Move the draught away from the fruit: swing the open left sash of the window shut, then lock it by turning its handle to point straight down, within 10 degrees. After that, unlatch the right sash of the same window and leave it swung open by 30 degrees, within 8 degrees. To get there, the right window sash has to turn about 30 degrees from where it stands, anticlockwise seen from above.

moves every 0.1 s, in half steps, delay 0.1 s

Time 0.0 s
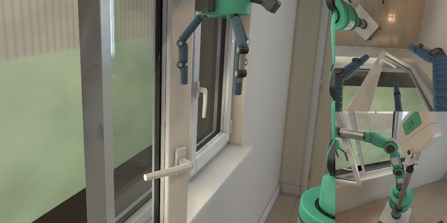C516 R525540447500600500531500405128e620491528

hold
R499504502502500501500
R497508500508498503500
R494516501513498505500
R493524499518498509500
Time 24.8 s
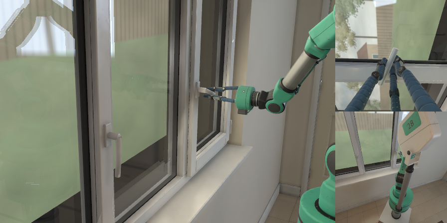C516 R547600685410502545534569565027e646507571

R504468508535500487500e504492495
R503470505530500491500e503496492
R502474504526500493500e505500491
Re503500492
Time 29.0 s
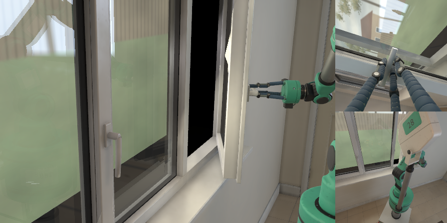C516 R594595677400500504504549587026e655506582

R539498502504490501500
R534496502504492501500
R527496501504494501500
R522496502504494501500
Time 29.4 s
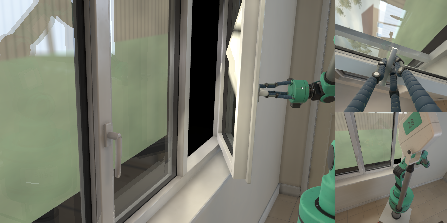C516 R603595678400500497497549587026e658507588

R517490501
R513490500504498501500
R507490501
R503490500
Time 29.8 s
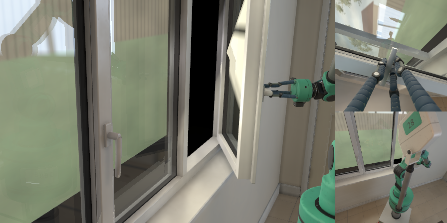C516 R606595678400501494495549587026e660508590

hold
hold
R501496498503500502540
R501496498503500502540
R501496498504500501540
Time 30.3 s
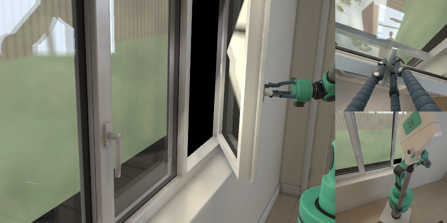C516 R606595678400500494495549587026e660508591

R500496500504502501540
R497504500500502500540
R498506499500500500540
R500502497500500500540
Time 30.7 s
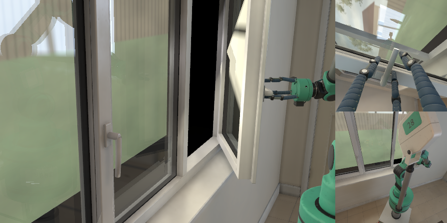C516 R606594678400500494495548588066e660508590

R500502500500500500540
R500500500500500500540
R500500500500500500524
hold
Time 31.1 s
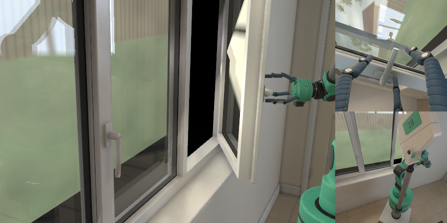C516 R606594678400500494495548588116e660508590

hold
R507500501
R517500501
R532500502
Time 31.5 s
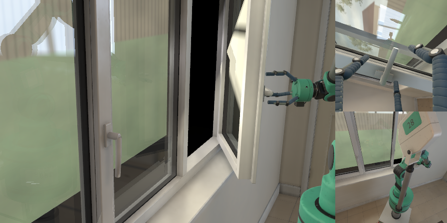C516 R607594678400500494495548588127e660508590

R546500503
R556500503
R558500504
R556500506
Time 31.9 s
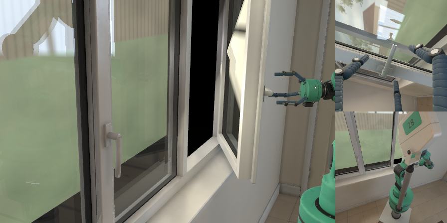C516 R617595678400500495495548588127e663509592

R558498504
R550498501
R537498501
R524500501
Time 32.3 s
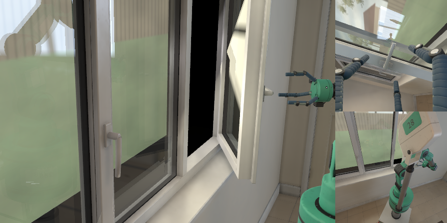C516 R629594679400500495495548588127e667510594

R510500500
hold
hold
hold
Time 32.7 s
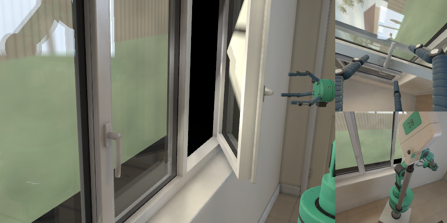C516 R631594679400500494495548588127e668510595

hold
hold
hold
hold
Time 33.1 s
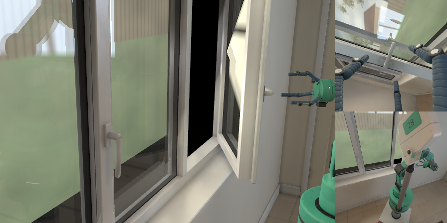C516 R631594679400500494495548588127e668510595

hold
hold
hold
hold
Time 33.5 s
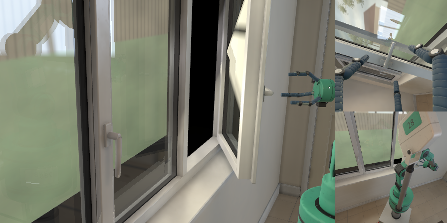C516 R631594679400500494495548588127e668510595

done
